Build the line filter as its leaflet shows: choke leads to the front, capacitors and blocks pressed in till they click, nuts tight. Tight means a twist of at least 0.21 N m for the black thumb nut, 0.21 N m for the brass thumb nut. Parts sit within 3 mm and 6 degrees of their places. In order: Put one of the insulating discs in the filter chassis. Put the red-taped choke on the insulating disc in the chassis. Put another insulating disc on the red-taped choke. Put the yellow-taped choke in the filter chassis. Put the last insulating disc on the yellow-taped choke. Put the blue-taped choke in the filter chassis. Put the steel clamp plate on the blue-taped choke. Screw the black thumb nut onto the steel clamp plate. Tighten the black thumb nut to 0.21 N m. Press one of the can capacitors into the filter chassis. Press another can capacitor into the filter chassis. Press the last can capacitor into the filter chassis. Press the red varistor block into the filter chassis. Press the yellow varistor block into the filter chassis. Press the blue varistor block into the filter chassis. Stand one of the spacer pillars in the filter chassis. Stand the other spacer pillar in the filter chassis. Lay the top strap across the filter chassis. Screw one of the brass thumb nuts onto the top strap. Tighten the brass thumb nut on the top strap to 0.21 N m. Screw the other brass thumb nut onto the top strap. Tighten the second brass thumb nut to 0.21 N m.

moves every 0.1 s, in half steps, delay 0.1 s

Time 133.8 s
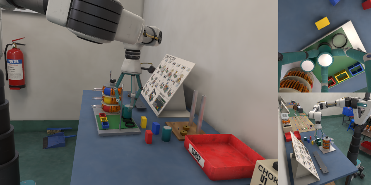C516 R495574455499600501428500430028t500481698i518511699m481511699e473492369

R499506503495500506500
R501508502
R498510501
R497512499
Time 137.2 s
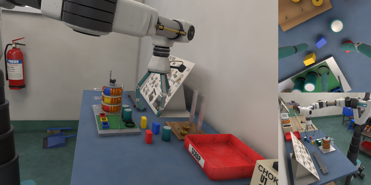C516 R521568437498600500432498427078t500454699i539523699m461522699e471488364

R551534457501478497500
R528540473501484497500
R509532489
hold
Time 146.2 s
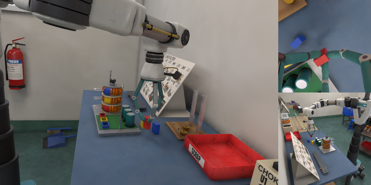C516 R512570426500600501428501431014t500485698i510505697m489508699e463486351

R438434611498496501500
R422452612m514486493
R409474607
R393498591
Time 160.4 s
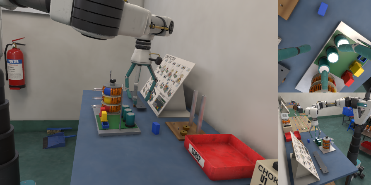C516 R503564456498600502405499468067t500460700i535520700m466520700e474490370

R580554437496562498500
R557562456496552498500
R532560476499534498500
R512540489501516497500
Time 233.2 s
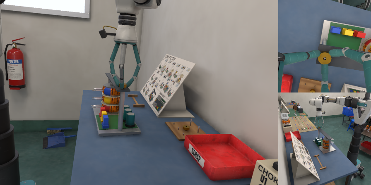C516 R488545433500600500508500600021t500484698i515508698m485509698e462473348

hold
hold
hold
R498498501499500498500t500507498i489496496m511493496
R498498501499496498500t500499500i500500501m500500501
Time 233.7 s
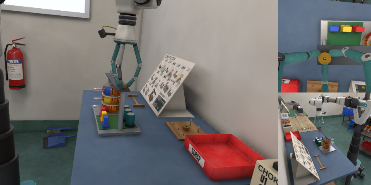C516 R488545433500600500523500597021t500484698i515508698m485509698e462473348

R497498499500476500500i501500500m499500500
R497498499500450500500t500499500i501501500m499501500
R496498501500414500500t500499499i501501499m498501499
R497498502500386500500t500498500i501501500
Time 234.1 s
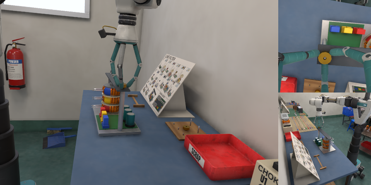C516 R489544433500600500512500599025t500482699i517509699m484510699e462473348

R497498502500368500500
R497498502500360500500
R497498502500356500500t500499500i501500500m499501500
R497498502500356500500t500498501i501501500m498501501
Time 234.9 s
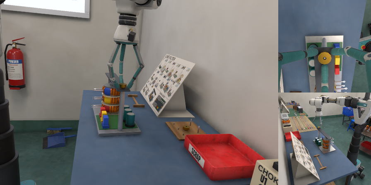C516 R488545433500600501401500517033t500477700i520511699m480512699e462474348

R496498501499356498500
R497498499499356498500
R497496499500356500500
R497498499500356500500
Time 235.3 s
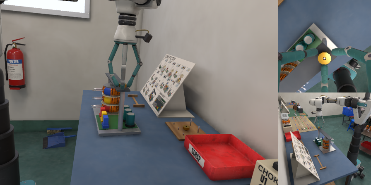C516 R488545433500600501415500448034t500477699i520512699m480512699e462475348

R497498499500356500500
R497498499500356500500
R496498501500356500500
R496498501500358500500
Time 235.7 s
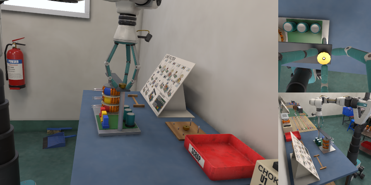C516 R488545432499600500491500400034t500477699i520512699m480512699e462476348

R496498501500358500500
R498498501500356500500
R498498501500356500500
R498498501500356500500
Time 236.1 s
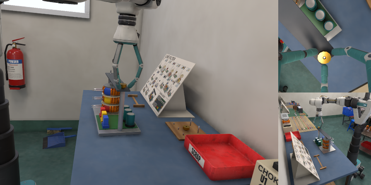C516 R488545432499600499566500425034t500477699i520512699m480512699e462476348

R497496502500356500500e497470492
R495496503500356500500
R497496502500356500500
R496498501500356500500e497480495
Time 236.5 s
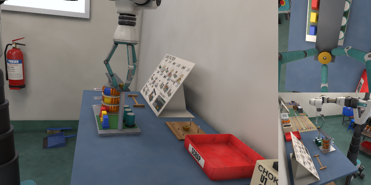C516 R488545432500600499599500488034t500477699i520512699m480512699e462474348

R497498499500356500500
R498496501500364500500
R497496502500402500500
R497498502500446500500
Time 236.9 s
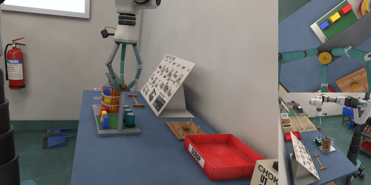C516 R489545432501600500570500572034t500477699i520512699m480512699e462471348

hold
hold
hold
hold
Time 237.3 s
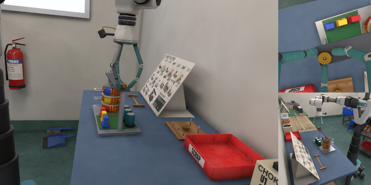C516 R488545433501600500551500586034t500477699i520512699m480512699e462472348

R497496499500544500500t500505500i496497500m504498500
R497496499500588500500t500511500i491495500m509495500
R497496499500622500500t500511500i491494500m510495500e498498497
R498498501500634500500t500502499i497498499m503498499
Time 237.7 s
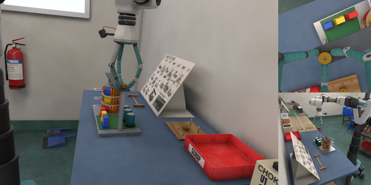C516 R488545432500600500567500574025t500482700i516510699m483509699e462472348

R499500503500638500500t500508496i487493494m510493495
R499500503500640500500t500515493i478489490m517489491
R497498502500640500500t500518494i477490491m519489492
R497498502500640500500t500517494e497498495
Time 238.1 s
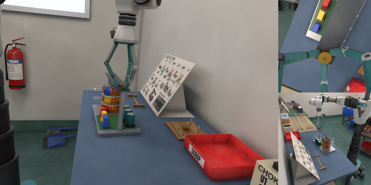C516 R488545432500600499599500516022t500482699i516508699m485508699e462472348

R497496502500640500500i479489491
R498496501500638500500t500511497i486492495m512495496
R498496501499638498500t500511496i485491494m514494495
R497496499499640498500t500511497i486492495m513495496e497498495
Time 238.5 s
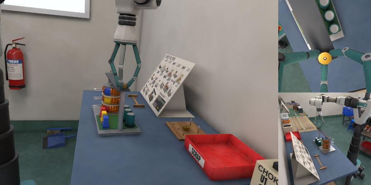C516 R488545433499600500574501433021t500483699i515509699m485507699e462471348

R497496499500640500500t500513496i483491494m515494495
R497496499500640500500t500515495i481490492m517492493
R499496498500640500500t500517494i479489491m519490492
R499496498500638500500
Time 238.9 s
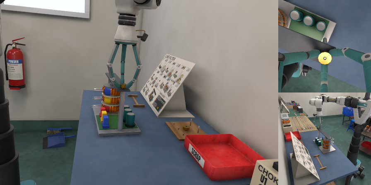C516 R488545433499600500504500400021t500483699i515508699m485508699e462471348

R499496498500638500500m520491492e497496495
R499496498500640500500i480488491m520492492
R497494499500640500500
R497494499499640498500
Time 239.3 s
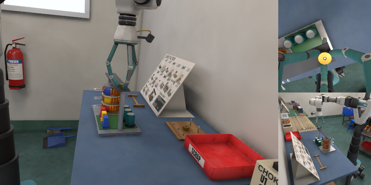C516 R488545433499600501431500427021t500483698i515509699m485507699e462471348

R496496498497638499500
R496496498498638501500
R496496498500640500500e498498497
R494496499500640500500
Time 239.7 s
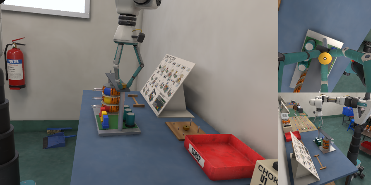C516 R489545433500600501400500498021t500484698i515509699m485508699e462472348

R494496499500640500500
R494494499500638500500
R494494499500638500500e498498497
R496496501500638500500t500515495i479487491m520491492
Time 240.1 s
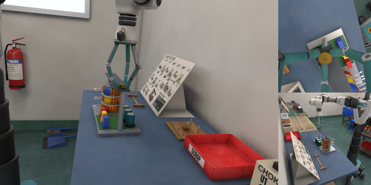C516 R489545433501600501429500571021t500484698i515509699m485508699e462472348

R496496501500640500500
R496496501500632500500
R497496502500596500500t500512497i482489493m517493494
Rt500509498i486491495m513495496
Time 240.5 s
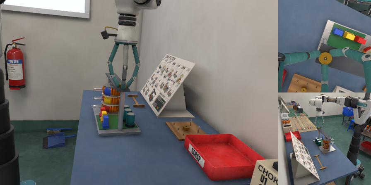C516 R489545432501600500500500600021t500484698i516509699m486508698e462471348

R497496502500520500500i485491494
Rt500510497i484492494
Rm512494495
hold
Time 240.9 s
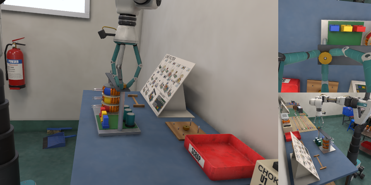C516 R489545432501600500523500597022t500483699i516508699m486509699e462472348

Rt500505498i492496497m506497498
Rt500500501i500499500m500500501
R496496501500488500500t500499500i501500500m499501500
R496496501500466500500t500499500i501501500m499501500e497496495
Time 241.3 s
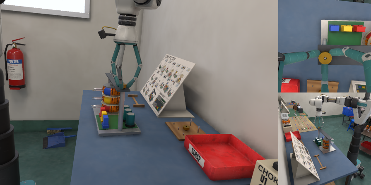C516 R489545432501600500523500597023t500482699i517508699m485509699e462472348

R496498501500432500500t500498499i502501499m499501499
R496498501500398500500t500497500i502501500m498502500
R496498501500374500500
R496498501500364500500e497500495
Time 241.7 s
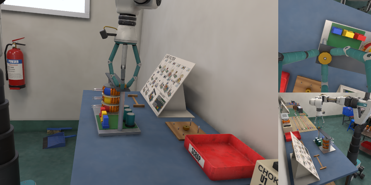C516 R489545433501600500499500600027t500480699i518509699m483510699e462471348

R496500501500358500500t500499500i501501500m499501500
R496498501499358498500t500498500m498500500
R496498501499356498500
R498496501500356500500i500501500
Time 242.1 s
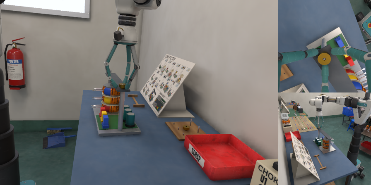C516 R488545433500600501430500571031t500478699i520510699m482512699e462471348

R498496501500356500500
R498498501500356500500
R497498502500356500500
R496498501500356500500
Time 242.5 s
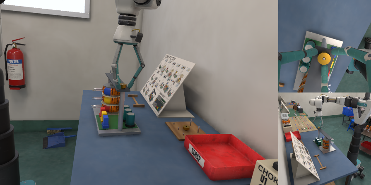C516 R488545432500600500401500486033t500477699i520511699m480511699e462472348

R497498502500356500500
R498498501502356499500e495490493
R498498501502356499500
R497496502500356500500
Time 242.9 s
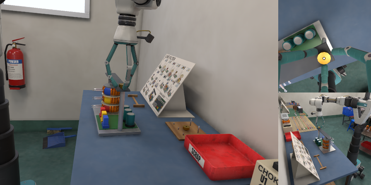C516 R488545432499600500443500418033t500477699i520511699m480511699e462472348

R496496501500356500500
R496498501500356500500
R497498499500356500500e495498493
R497498499500356500500
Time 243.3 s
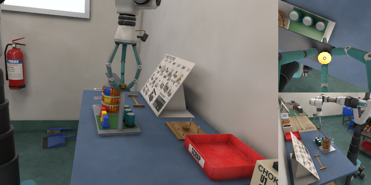C516 R488545433499600500522500402033t500477699i520511699m480511699e462472348

R497496502500356500500
R497498502500356500500
R497498502500356500500
R497498502500356500500
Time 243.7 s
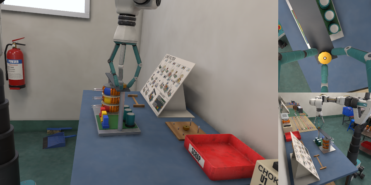C516 R488545432500600500586500450033t500477699i520511699m480511699e462472348

R497498502500356500500
R498498501500356500500
R498498501500356500500
R497498499500356500500
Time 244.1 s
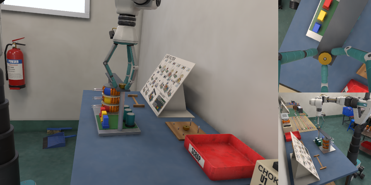C516 R488545433500600499598500520033t500477699i520511699m480511699e462472348

R496498501500382500500
R496498501500426500500
hold
R498496501
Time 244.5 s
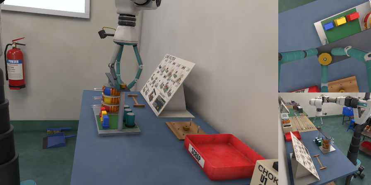C516 R488545433500600500555500584033t500477699i520511699m480511699e462473348

hold
hold
R498496501500544500500t500502500i499499500m501499500
R498496501500588500500t500508500i494497500m506496500
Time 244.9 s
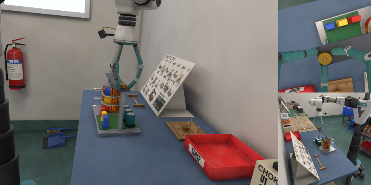C516 R488545433500600500551500586033t500477699i520511699m480511699e462473348

R498498501500622500500t500511500i491495500m509495500
R497498502500634500500t500510500i491495500m509495500
R497498502499638498500t500503498i495498498m504498498
R497498502499638498500t500509495i486493494m512493494
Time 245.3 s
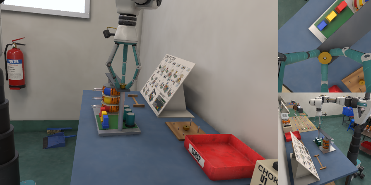C516 R488545432500600500589500545023t500483700i516509700m485509700e462474348

R498500501500638500500t500516493i478488490m520488490
R498498501500640500500i479489491
R498496501500640500500m519490492
R498496501500640500500
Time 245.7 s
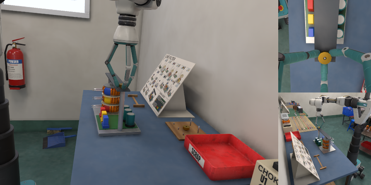C516 R488545432499600500595500468021t500483698i515508699m486507698e462474348

R498496501500640500500
R498496501499640498500
R498496501499640498500
R497496502499638498500
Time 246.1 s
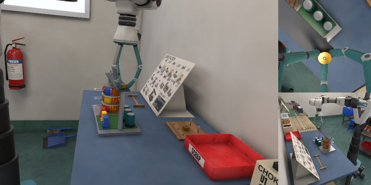C516 R488545433499600500542500409021t500483698i515508699m485507698e462475348

R497496499500638500500
R497496499500640500500
R499496498500640500500
R499496498500640500500e497470492
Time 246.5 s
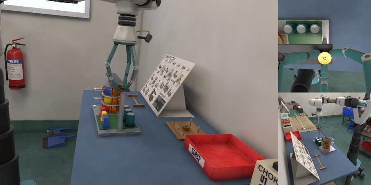C516 R488545433499600500465500406021t500483698i515508699m485507698e462476348

R499496498500640500500e497458492
R499496498500642500500
R497496499500644500500i481488491m520491492
R497496499500640500500
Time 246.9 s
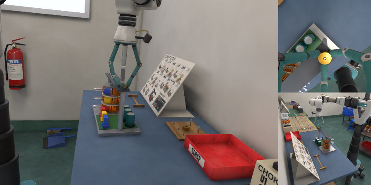C516 R488545433500600501409500459021t500484698i515509699m485507698e462472348

R497496499500640500500
R496496498498640501500
R496496498498640501500
R494496499498638501500e498496497
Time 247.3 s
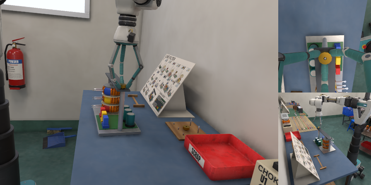C516 R489545433500600501407500538021t500484698i515508698m486508698e462472348

R494496499500638500500
R494496499500638500500
R494496499500640500500
R494496499500632500500
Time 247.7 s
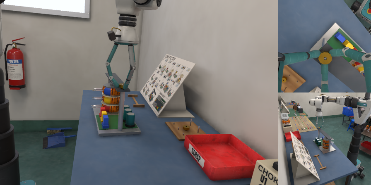C516 R489545433501600501462500592021t500484698i516509698m486509698e462471348

R494496499498596501500t500514495i479487491m519489492
hold
R496496501500520500500
hold
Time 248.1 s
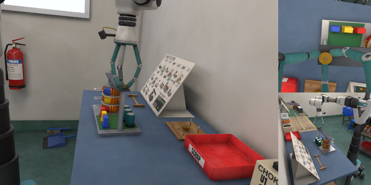C516 R489545432500600500521500598021t500484698i516509699m486509698e462472348

hold
hold
Rt500507498i489494496m509494497
R496498501500496500500t500501500i500500501m500500501
R494498502500476500500t500499500i501500500m499500500
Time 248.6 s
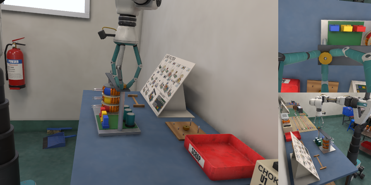C516 R489545432501600500523500597021t500484698i516509699m486509698e462472348

R495498503500450500500t500498500i501500500m499501500
R495498503500414500500i502500499m499501499e500496500
R497498502499386498500t500498500i502501500
R497498502499368498500
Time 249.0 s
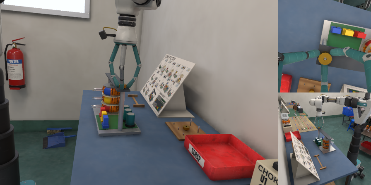C516 R488545432500600500499500600026t500482698i518510699m482510699e462472348

R497498499500360500500
R498498501500358500500
R497498499500356500500e498498497
R496498501499356498500
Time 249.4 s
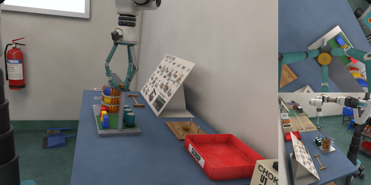C516 R488545433500600501430500571028t500480698i519511699m482511699e462472348

R496496501499356498500t500499500m499501500
R497496502500356500500
R497496499500356500500t500499500m499501500
R497496499500356500500t500498501m499500501e495498493
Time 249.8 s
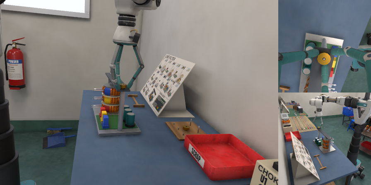C516 R488545433500600500400500496030t500480698i519511699m482511699e462472348

R499496498500356500500t500498501i501501501m498500501
R498496501500356500500
R497498502500356500500t500499500i501501500
R497498502500356500500
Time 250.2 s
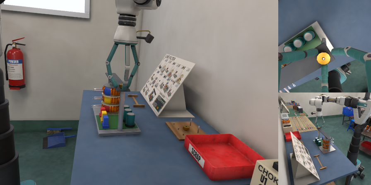C516 R488545432499600500435500424033t500477699i520511700m480511699e462471348

R496498501500356500500
R496498501502356499500e495498493
R496498501502356499500
R497498502500358500500
